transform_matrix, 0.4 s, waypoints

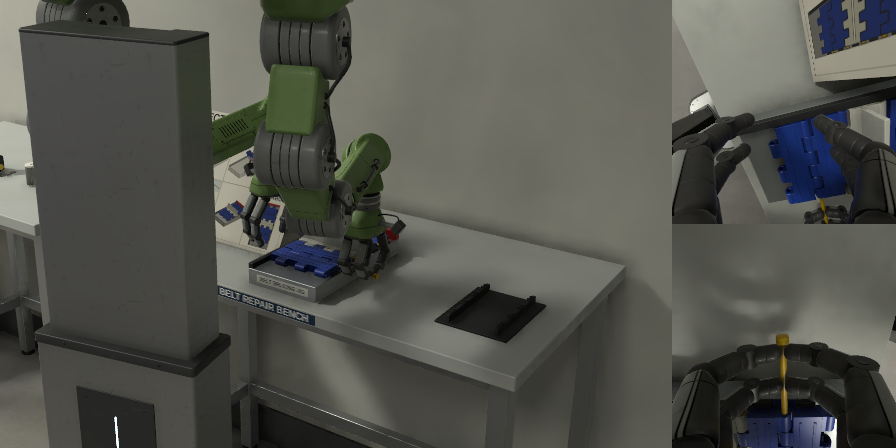R 455 -160 38, 0 0 -100, -98 20 0, 1, tips 18 -9 130, 18 8 130, -18 8 130, -18 -9 131. L 473 53 91, 1 0 -100, 88 -47 0, 60, tips 18 38 146, 18 -38 147, -18 -44 147, -18 60 147. Base. Camera -1158 -752 795, 87 35 -35, 38 -92 1
right matrix: -0.200 -0.980 -0.002 0.455 -0.980 0.200 -0.005 -0.160 0.005 0.001 -1.000 0.038; gripper: 0.001; thumb: 0.018 -0.009 0.130; index: 0.018 0.008 0.130; middle: -0.018 0.008 0.130; ring: -0.018 -0.009 0.131
left matrix: 0.471 0.882 0.005 0.473 0.882 -0.471 0.001 0.053 0.003 0.004 -1.000 0.091; gripper: 0.060; thumb: 0.018 0.038 0.146; index: 0.018 -0.038 0.147; middle: -0.018 -0.044 0.147; ring: -0.018 0.060 0.147
base: 0.000 0.000 0.000

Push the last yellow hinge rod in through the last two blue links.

right matrix: -0.199 -0.980 -0.001 0.459 -0.980 0.199 0.000 -0.142 0.000 0.001 -1.000 0.039; thumb: 0.018 -0.004 0.127; index: 0.018 -0.001 0.125; middle: -0.018 -0.001 0.124; ring: -0.018 0.001 0.125
left matrix: 0.470 0.882 0.006 0.473 0.882 -0.470 0.002 0.053 0.004 0.004 -1.000 0.091; gripper: 0.059; thumb: 0.018 0.038 0.147; ring: -0.018 0.061 0.147
